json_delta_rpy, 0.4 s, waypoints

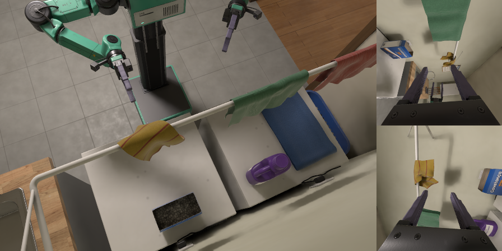R 503 -248 1388, 99 0 14, 14 0 -99, 59. L 460 129 1423, 77 -64 0, 0 0 100, 60. Camera 948 -281 2245, -29 18 -94, 40 92 6

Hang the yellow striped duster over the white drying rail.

{"right": {"position": {"x": -0.6, "y": 0.0, "z": 0.3}, "rotation": {"roll": 0.0, "pitch": -0.1, "yaw": 0.0}}, "left": {"position": {"x": -0.3, "y": 0.1, "z": 0.1}}}
